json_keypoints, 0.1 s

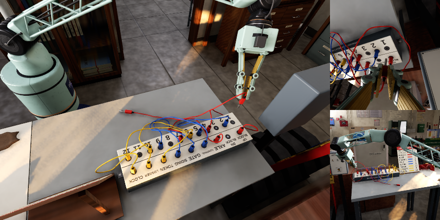R 860 -667 198, -32 -55 -77, 86 -50 0, 13. Base. Camera 365 -995 700, 26 56 -79, 93 -37 5
{"arm": {"points": [898.4, -601.3, 290.2, 845.9, -659.3, 197.7, 874.2, -675.7, 197.7]}, "base": [0.0, 0.0, 0.000]}

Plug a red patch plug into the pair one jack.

{"arm": {"points": [886.2, -621.1, 262.2, 839.5, -682.5, 169.7, 856.9, -692.5, 169.7]}}
